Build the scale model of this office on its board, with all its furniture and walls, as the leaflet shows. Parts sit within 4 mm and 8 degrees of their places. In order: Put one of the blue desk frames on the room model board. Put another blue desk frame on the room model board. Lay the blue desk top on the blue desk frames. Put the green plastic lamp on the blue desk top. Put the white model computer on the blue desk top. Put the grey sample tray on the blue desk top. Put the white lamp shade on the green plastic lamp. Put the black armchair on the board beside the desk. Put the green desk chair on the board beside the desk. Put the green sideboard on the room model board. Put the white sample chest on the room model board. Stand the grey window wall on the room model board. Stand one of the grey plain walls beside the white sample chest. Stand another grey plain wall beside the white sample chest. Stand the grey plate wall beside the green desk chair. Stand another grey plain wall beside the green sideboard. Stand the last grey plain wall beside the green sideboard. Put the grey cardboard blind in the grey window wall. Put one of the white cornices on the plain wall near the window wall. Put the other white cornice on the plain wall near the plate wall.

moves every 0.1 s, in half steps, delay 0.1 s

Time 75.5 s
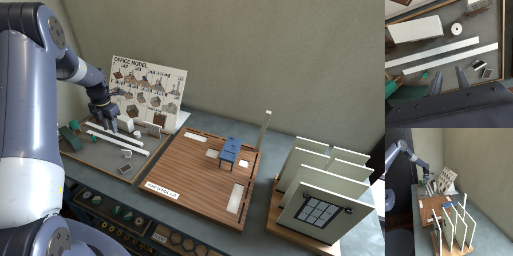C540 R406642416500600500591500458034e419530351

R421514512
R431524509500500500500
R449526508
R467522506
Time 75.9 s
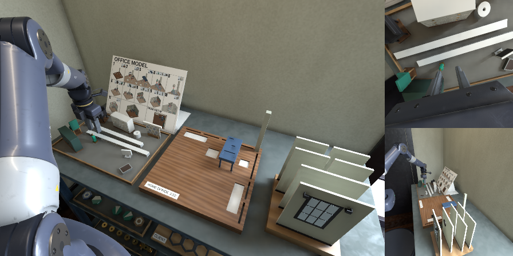C540 R391646418500600500591500457034e411537354

R486510501
hold
hold
R500498498
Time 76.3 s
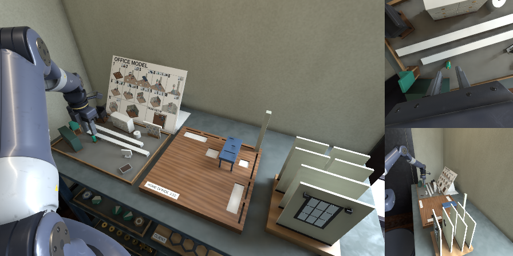C540 R388648419500600500591500457034e410539354

hold
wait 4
R504504500500500500494
R504512500
R506522500500500500495
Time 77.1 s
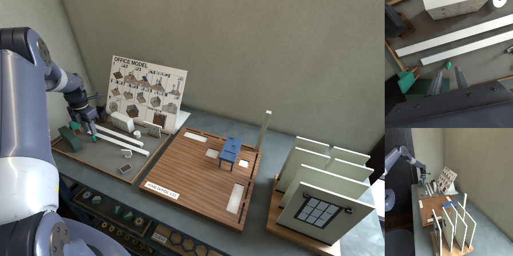C540 R389650419500600500591500458026e410540355

R506526500
R504526502500502500500
R502522502
R502520500
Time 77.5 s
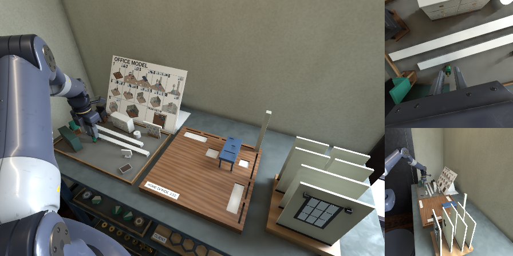C540 R389656420500600499590500457026e410544357

R502516500
R502514500
R500512500
R500510500
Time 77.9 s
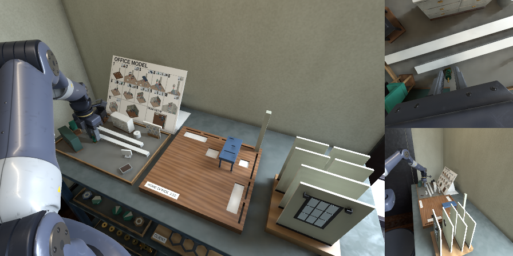C540 R389659420500600500590500457026e409547358

R500508500
hold
hold
hold
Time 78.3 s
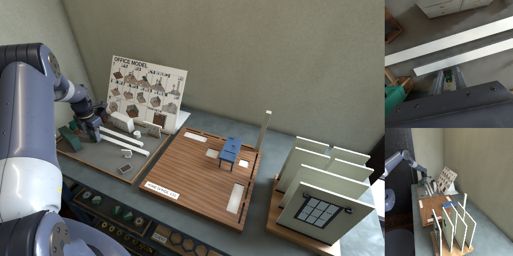C540 R389660421500600500590500457026e409548359

hold
hold
R502498496
hold
R502498498
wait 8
R500496498
R498498500
